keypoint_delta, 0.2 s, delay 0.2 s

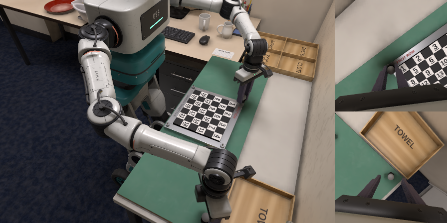R 112 714 272, 0 100 0, 14 0 -99, 76. L 330 733 784, 1 100 0, -82 1 -57, 26. Base. Camera 788, 0 72 69, 100 1 0

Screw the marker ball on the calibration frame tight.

L500500500497500527504500473 B500500500
